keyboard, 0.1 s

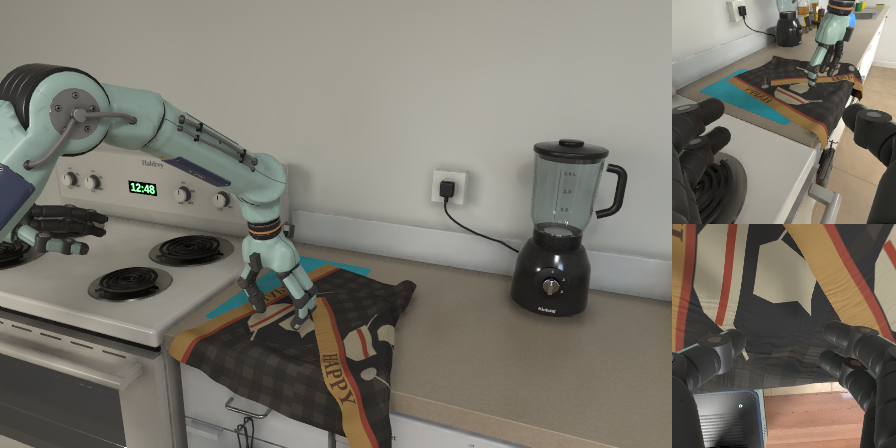R -105 500 944, 10 98 17, 87 -1 -49, 71, tips 0 -48 176, 15 46 178, -15 46 178. L -490 367 997, 95 27 16, 16 0 -99, 110, tips 0 67 177, 15 -65 178, -15 -65 178. Camera 569, 0 32 95, 100 -1 0

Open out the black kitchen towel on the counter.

R> a1 r7 w21 i2 e2 z2 index 0 2 0
